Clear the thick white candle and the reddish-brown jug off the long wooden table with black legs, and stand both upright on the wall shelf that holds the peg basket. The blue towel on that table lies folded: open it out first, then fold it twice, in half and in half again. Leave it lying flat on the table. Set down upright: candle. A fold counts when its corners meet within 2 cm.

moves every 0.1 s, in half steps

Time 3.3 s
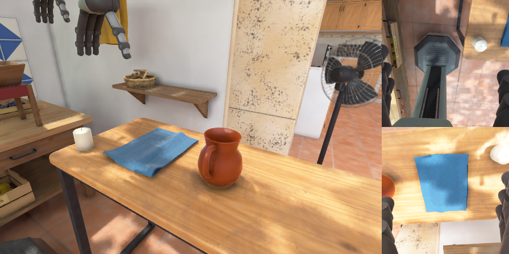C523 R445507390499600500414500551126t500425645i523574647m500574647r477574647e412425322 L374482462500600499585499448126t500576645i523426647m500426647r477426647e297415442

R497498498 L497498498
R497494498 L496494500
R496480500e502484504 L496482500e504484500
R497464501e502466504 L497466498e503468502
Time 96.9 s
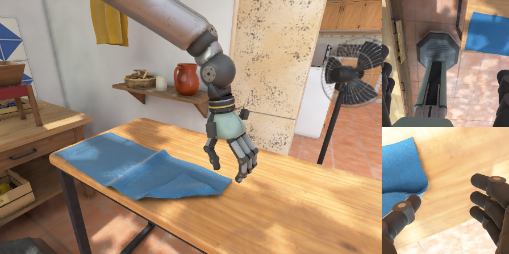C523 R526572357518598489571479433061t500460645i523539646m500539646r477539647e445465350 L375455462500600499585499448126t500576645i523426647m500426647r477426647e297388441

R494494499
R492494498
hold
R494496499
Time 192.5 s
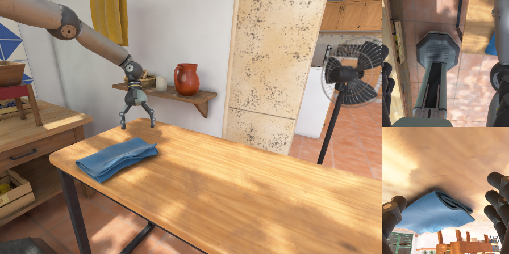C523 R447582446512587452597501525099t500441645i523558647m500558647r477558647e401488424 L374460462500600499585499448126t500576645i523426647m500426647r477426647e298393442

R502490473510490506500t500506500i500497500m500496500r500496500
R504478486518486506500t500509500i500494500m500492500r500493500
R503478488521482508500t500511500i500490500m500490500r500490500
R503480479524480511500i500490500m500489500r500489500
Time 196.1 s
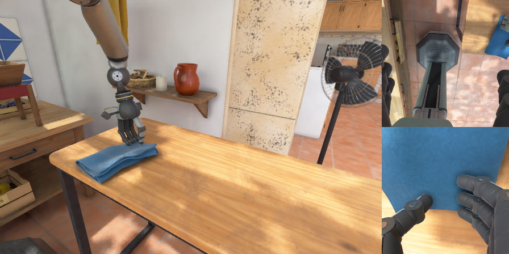C523 R451586420521596484424527559030t500475645i523523646m500522646r477522646e442470375 L374460462500600499585499448126t500576645i523426647m500426647r477426647e297393442

R504500493
R505500491
R506500490
R505500487
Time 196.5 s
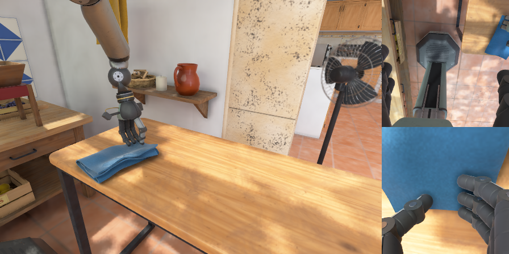C523 R452586419521596484424526559030t500475645i523523646m500523646r477523647e442470374 L374460462500600499585499448126t500576645i523426647m500426647r477426647e297393442

R505500487
R503500490
hold
Rm500501500
hold
Rm500501500
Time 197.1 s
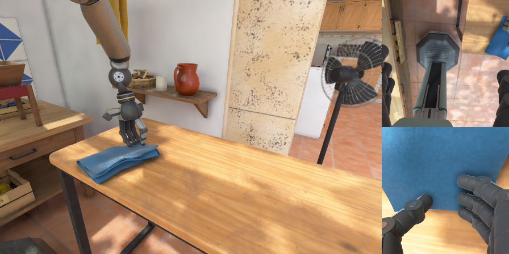C523 R453586418521596484424526559030t500475645i523523646m500523646r477523647e443470372 L374460462500600499585499448126t500576645i523426647m500426647r477426647e297393442

R496500502500496500500m500501501
R492500514500490500500
R489498524500488500500
R487498527501486498500m500503501
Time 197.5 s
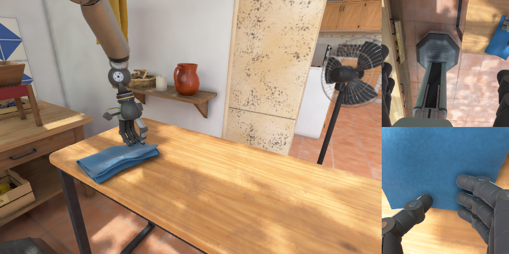C523 R452586420522596485421526555029t500475645i523522646m500522646r477522647e442470374 L374460462500600499585499448126t500576645i523426647m500426647r477426647e297393442

R487498527501486498500i500501501r500502500
R485498526500486500500
R488480521500490500500
R492454509i500502500m500504501r500502500
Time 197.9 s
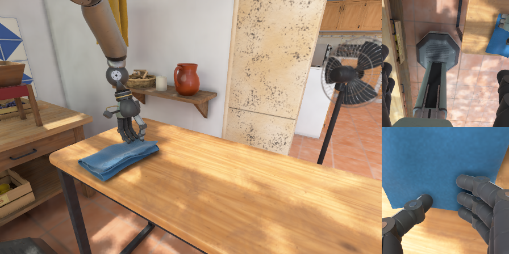C523 R450585425523596487416527547030t500475645i523522647m500523647r477523646e441469377 L374460462500600499585499448126t500576645i523426647m500426647r477426647e297393442

R503442499503500502500t500498500i500504500m500505500r500503500
R511450488507504508500i500502500m500502500r500502500
R523466481510508515500m500500499r500501500
R532480477515510522500e510490434
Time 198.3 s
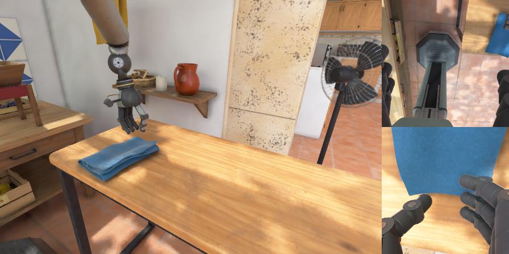C523 R452575424517598491416519551035t500474645i523525647m500526647r477525647e444464368 L374460462500600499585499448126t500576645i523426647m500426647r477426647e297393442

R537490475517510526500e511494433
R537490475520512525500
R538490474520512525500
R537492473519512527500
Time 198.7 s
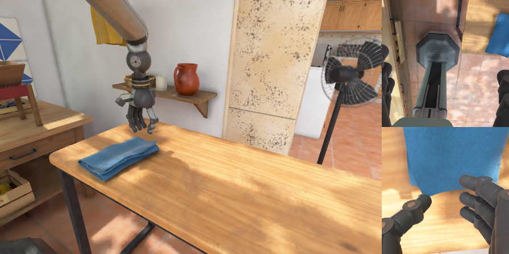C523 R461573419498600504419496559034t500473645i523525647m500525646r477525647e445464353 L375460462500600499585499448126t500576645i523426647m500426647r477426647e297393442

R537492473519512527500
R537492475520512525500
R527494481515508518500
R510496490
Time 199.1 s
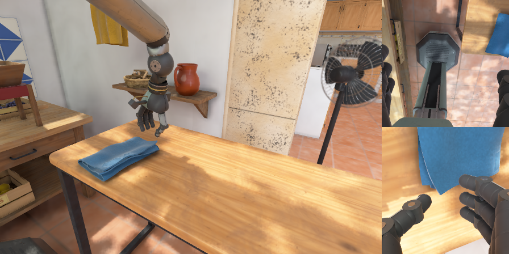C523 R468572414481597518427474563034t500473645i523525647m500525646r477525647e445466346 L374460462500600499585499448126t500576645i523426647m500426647r477426647e297393442

hold
hold
R498498499501502503500i500499499
R502504497510504510500t500503500i500495499m500497500r500496500
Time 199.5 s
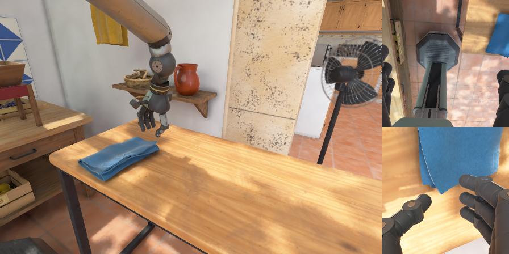C523 R469572414479596518427472563034t500473645i523525647m500525646r477525647e445466346 L374460462500600499585499448126t500576645i523426647m500426647r477426647e297393442

R507512492521506519500t500504500i500494500m500496500r500495500
R510514490525506524500t500504500
R510512490525506524500t500504500m500496500r500496500
R507512492525506524500i500499500m500499500r500498500
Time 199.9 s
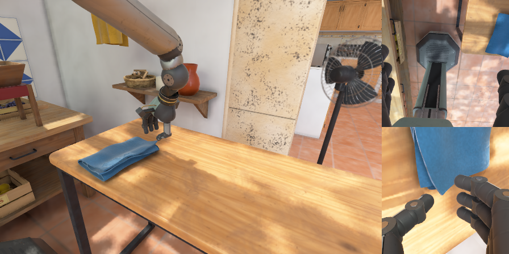C523 R471574413465587535436451560027t500477645i523519647m500521646r477521647e445471344 L375460462500600499585499448126t500576645i523426647m500426647r477426647e297393442

R507512492527506525500t500501500
R508512493527508525500t500501500i500499500
R509514492525508524500t500505499i500497499m500498500r500497499
R507514492525506524500t500499500i500500499m500501500r500501500
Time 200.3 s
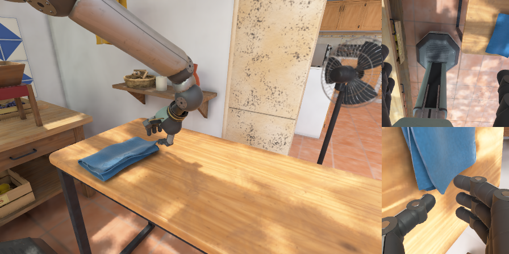C523 R473577412454573550449432552025t500478645i523519647m500521646r477520646e444480346 L374460462500600499585499448126t500576645i523426647m500426647r477426647e297393442

R504514493525506524500t500503500i500499500m500499500r500498500
R498514499519506518500t500499501i500502501r500500501
R492514507513504510500
R485510514i500501500m500499500
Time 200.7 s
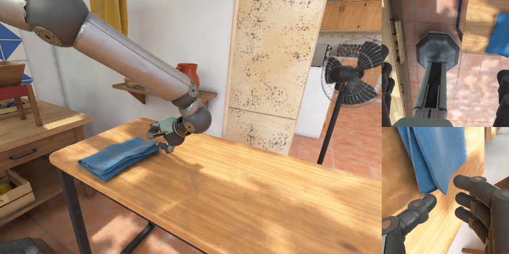C523 R474581412445556563463417542023t500480645i523519647m500520646r477519647e441491351 L375460462500600499585499448126t500576645i523426647m500426647r477426647e297393442

R481508517502500501500
R482502519
R482500519
R480496518
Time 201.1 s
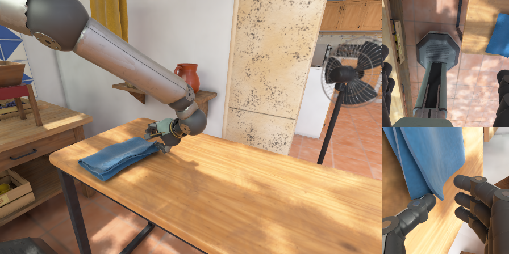C523 R470582416445555563464416541023t500479645i523519647m500519646r477519647e441492351 L374460462500600499585499448126t500576645i523426647m500426647r477426647e297393442

R478494517497500498500
R485494514487500490500
R491496508479500481500t500502500i500498500r500498500
R491496504473500475500t500502499i500499500r500498499
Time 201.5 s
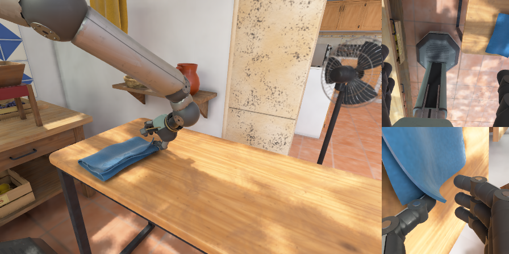C523 R468582419449564558458423548022t500479645i523519647m500519646r477518647e443487348 L374460462500600499585499448126t500576645i523426647m500426647r477426647e297393442

R492498502470500476500t500506498i500498499m500498500r500496499
R496502500474500478500t500503500i500498500
R498502499475500479500t500504500i500495500m500496500r500495500
R499502497483500486500t500503501i500496501m500496501
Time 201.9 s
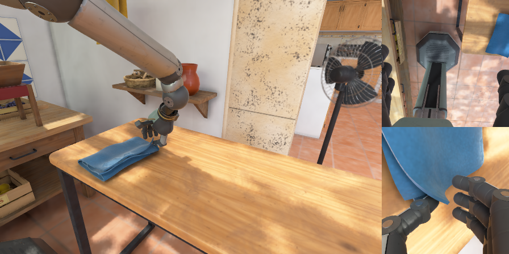C523 R467583419461580546447440560017t500483644i523517646m500518646r477515646e444480345 L374460462500600499585499448126t500576645i523426647m500426647r477426647e297393442

R499500497492500493500t500504500i500496500m500496500r500496500
R499502495t500504500i500495500m500495500r500495500
Rt500505500i500495500m500495500
Ri500495500m500495500r500496500
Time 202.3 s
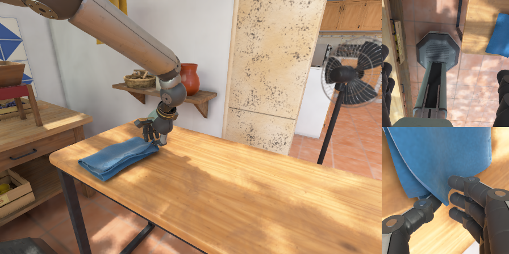C523 R468584419465584541445446563008t500487645i523511647m500512647r477510646e444479345 L374460462500600499585499448126t500576645i523426647m500426647r477426647e297393442

Rt500504500i500495500m500495500r500495500
Rt500505500i500495500m500495500
Ri500495500m500494500r500495500
Rt500505500i500494500m500494499r500495500
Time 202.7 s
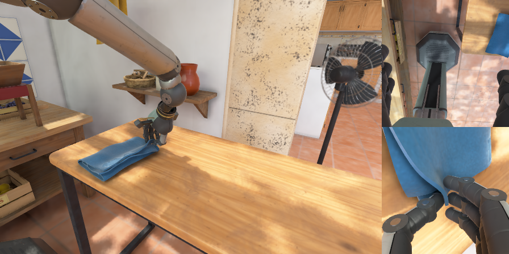C523 R468584419465584541445446563002t500490645i523506647m500510648r477505647e444479345 L374460462500600499585499448126t500576645i523426647m500426647r477426647e297393442

Rt500506500i500494500m500492499r500495500
Rt500503499i500498499m500496498r500499500
Rt500509496i500495498m500492497r500497499
Rt500514493i500492496m500488495r500495497
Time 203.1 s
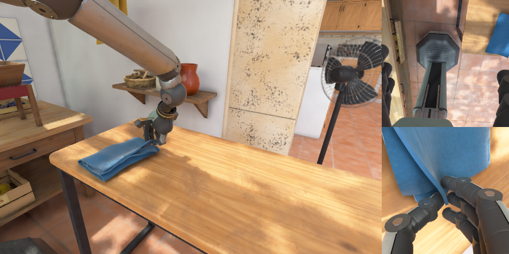C523 R468584419465584541445446563001t500491646i523504647m500509648r477501646e444479345 L374460462500600499585499448126t500576645i523426647m500426647r477426647e297393442

Rt500517492i500491496m500487495r500493497
hold
hold
hold
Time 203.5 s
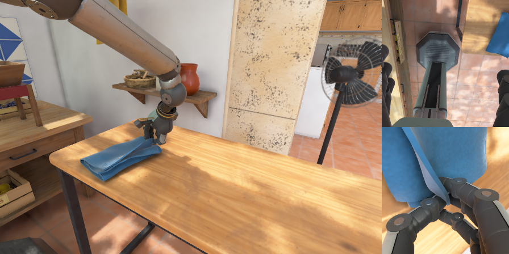C523 R468584419465584541445446563000t500494645i523498645m500510648r477495644e444479345 L374460462500600499585499448126t500576645i523426647m500426647r477426647e297393442

hold
hold
R490476501498492499500e502484508
R482454503497484498500e506470510
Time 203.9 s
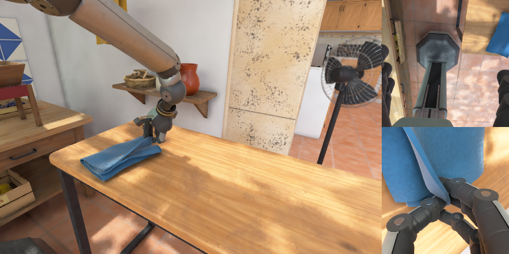C523 R467581419463584539442446561000t500494645i523497644m500510648r477495643e444478345 L375460462500600499585499448126t500576645i523426647m500426647r477426647e297393442

R478444506498480496500
R476448505498480496500
R474452506498480496500
R471452506497480494500
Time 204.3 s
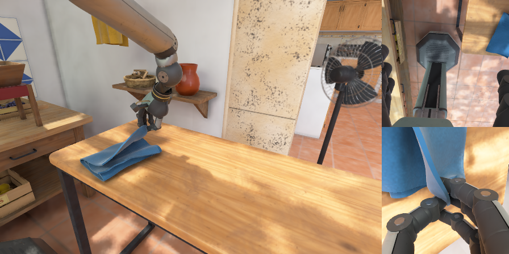C523 R463572420461586533433449554000t500494645i523497644m500510648r477495643e445472345 L374460462500600499585499448126t500576645i523426647m500426647r477426647e297393442

R465458508495480485500
R459460511493480480500
R455462513494480478500
R454464512495480476500
